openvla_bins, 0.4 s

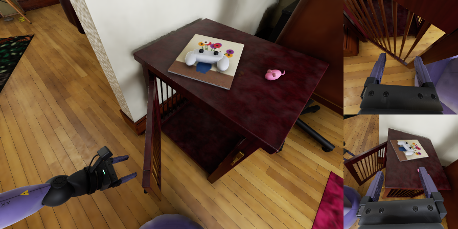R 282 -34 101, -55 -44 71, 66 -75 4, 68. L -140 168 454, 67 -3 74, 54 70 -47, 55. Camera 907, 0 -58 -81

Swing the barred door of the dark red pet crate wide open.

128 128 128 128 128 128 255 130 59 101 134 87 53 205
